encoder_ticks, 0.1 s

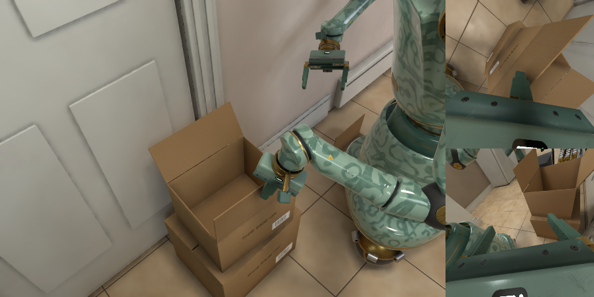R joints -5 52 -28 116 126 -39 98, 323 -132 581, 20 91 -35, 95 -27 -17, 110. L joints 23 34 -14 115 62 -104 128, 517 289 583, 33 -6 -94, 89 -33 33, 0. Torso joints 116. Camera 546 808 1359, 9 -65 -75, -100 -5 -7
1993,2637,1728,3364,3477,1605,3159,110,2310,2436,1885,3360,2753,863,3509,0,116

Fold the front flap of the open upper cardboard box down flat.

1993,2637,1728,3363,3478,1604,3159,110,2383,2375,1829,3314,2717,820,3547,0,117
